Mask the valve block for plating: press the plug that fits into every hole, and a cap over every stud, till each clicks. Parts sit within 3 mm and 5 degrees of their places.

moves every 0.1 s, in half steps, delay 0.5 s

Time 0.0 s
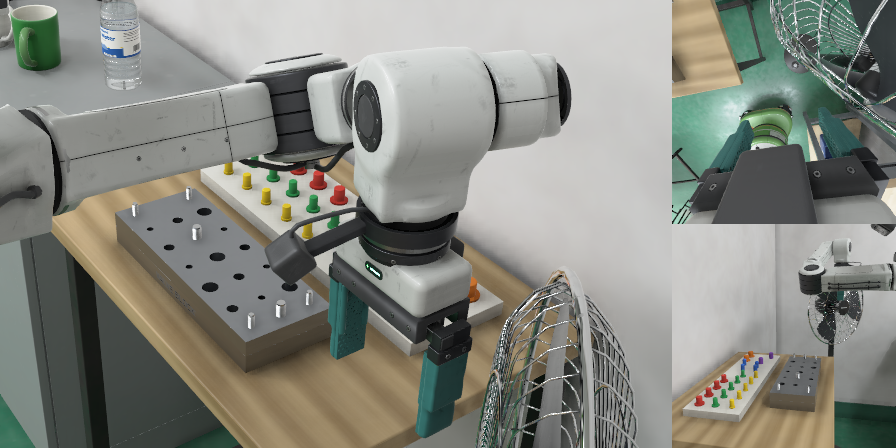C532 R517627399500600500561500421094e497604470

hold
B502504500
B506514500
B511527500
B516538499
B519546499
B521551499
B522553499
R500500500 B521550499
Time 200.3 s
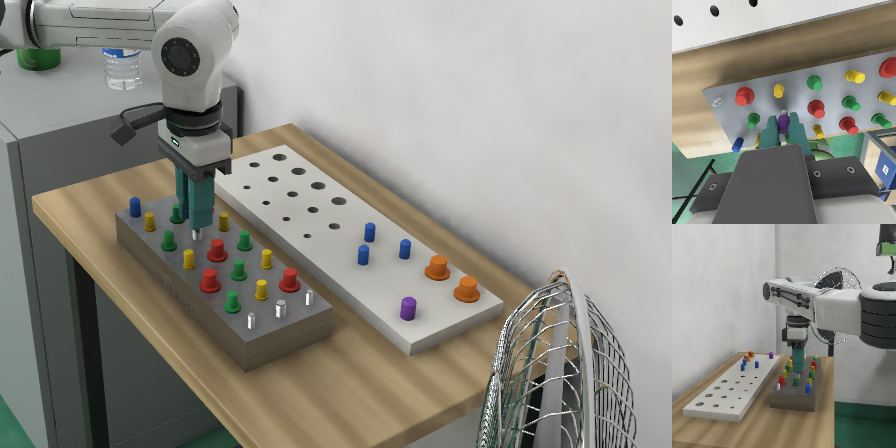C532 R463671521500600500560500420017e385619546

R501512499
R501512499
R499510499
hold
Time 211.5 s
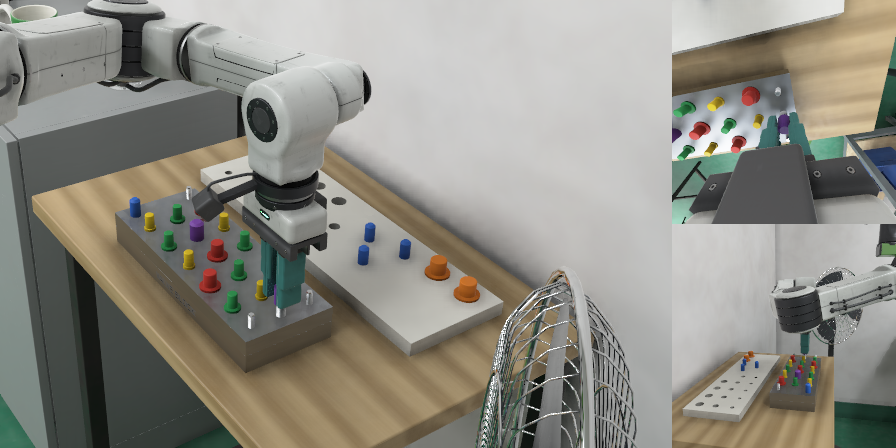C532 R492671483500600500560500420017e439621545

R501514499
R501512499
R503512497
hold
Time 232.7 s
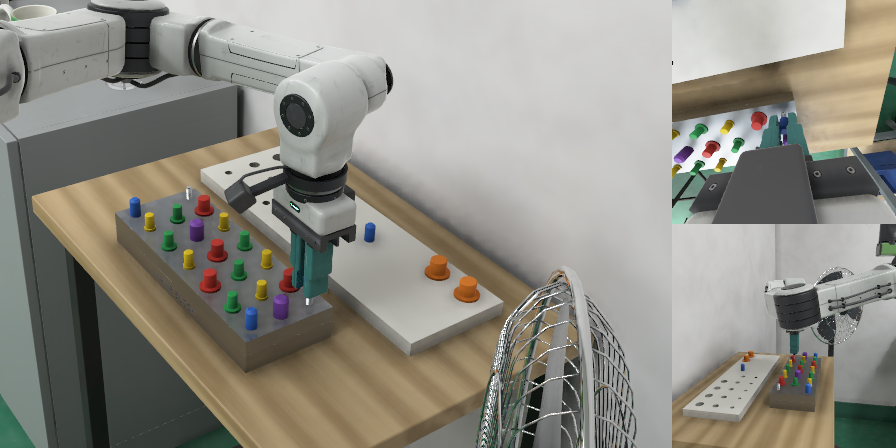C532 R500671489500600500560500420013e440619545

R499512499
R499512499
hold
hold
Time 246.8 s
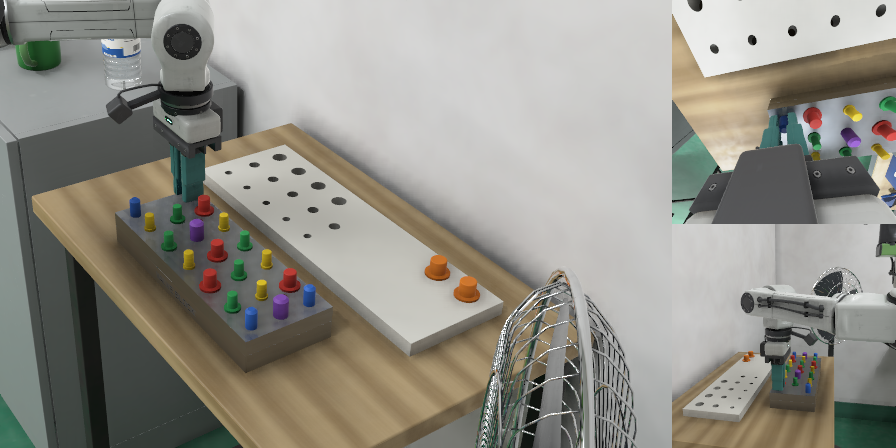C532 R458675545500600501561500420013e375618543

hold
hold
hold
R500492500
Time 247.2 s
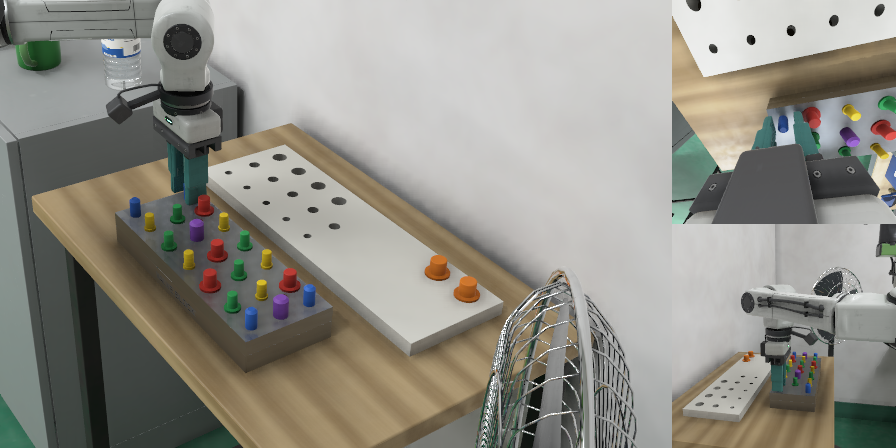C532 R458675545500600501560500420028e375618543

R500484500
R499472499
R500462497500500500540
R502450496500500500540
R506440492500500500540
R518430481499500501540e525482513
R529428469499500501540e542492517
R536444462500500500540e550500517
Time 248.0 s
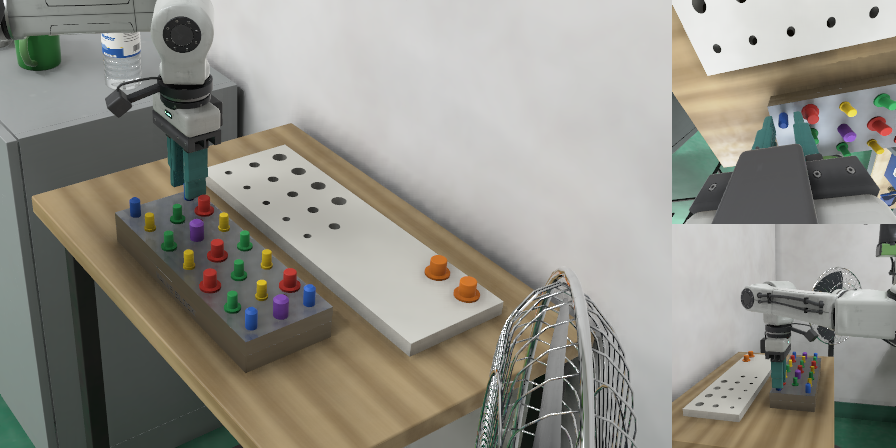C532 R457671545500600501560500420028e375616544

R538462461500500500535e551502516
R533474465
R527480470
R520486480e528502507
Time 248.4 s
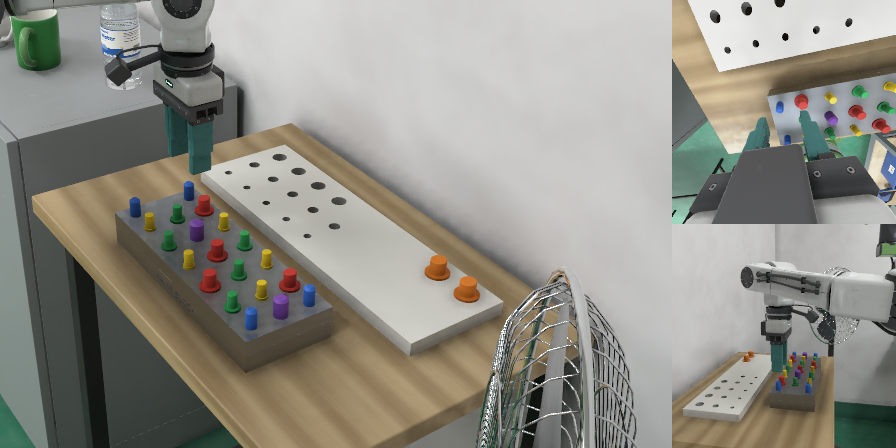C532 R460657542500600500560500420055e380612546

R515490487e522510504
Re513510502
hold
R500500500
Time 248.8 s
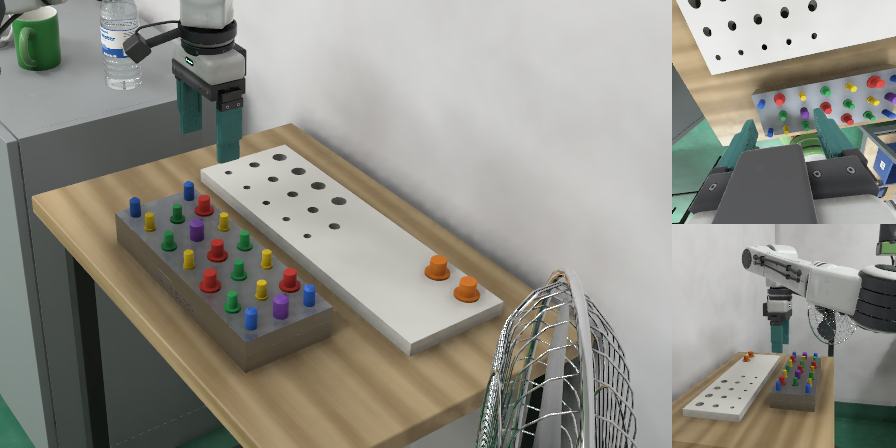C532 R467650534500600500561500420091e390611549

hold
hold
hold
hold
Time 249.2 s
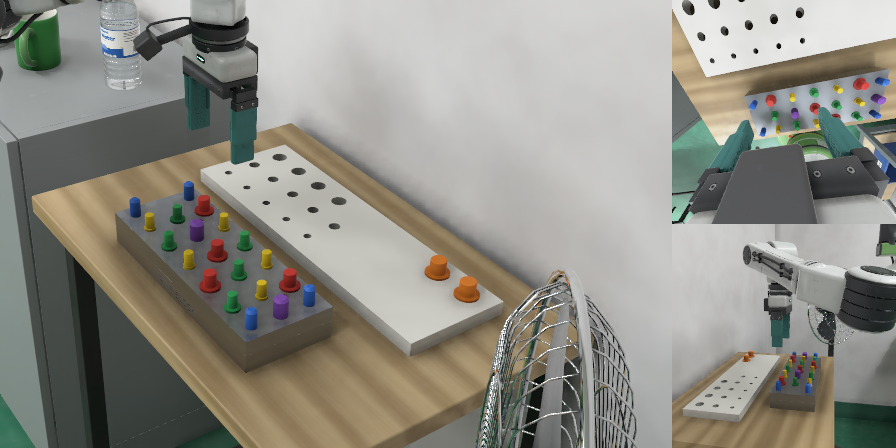C532 R470648532500600500561500420094e393612550

hold
hold
hold
hold
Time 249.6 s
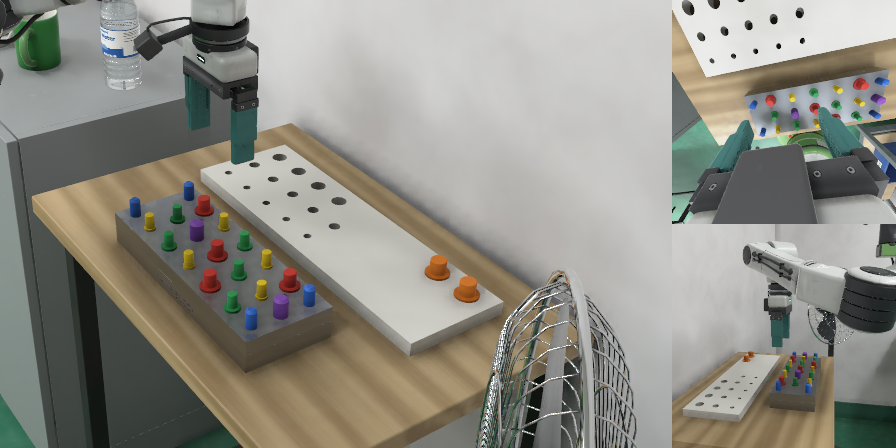C532 R470648532500600500561500420094e393612550

hold
hold
hold
hold
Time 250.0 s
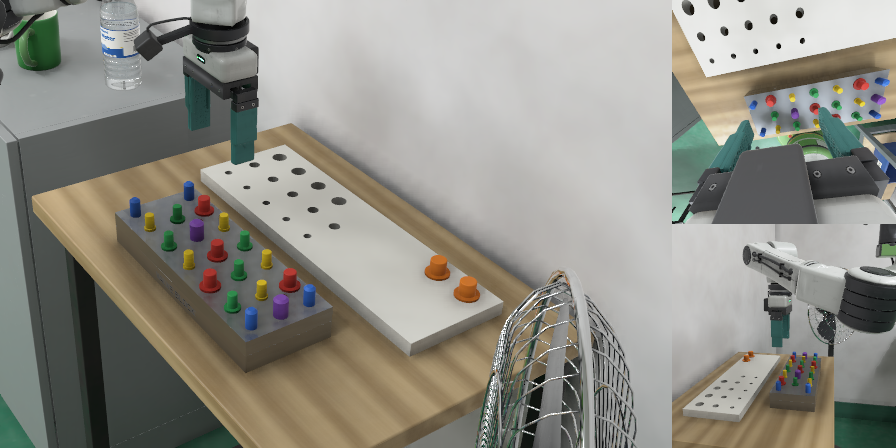C532 R470648532500600500560500420094e393612550

done
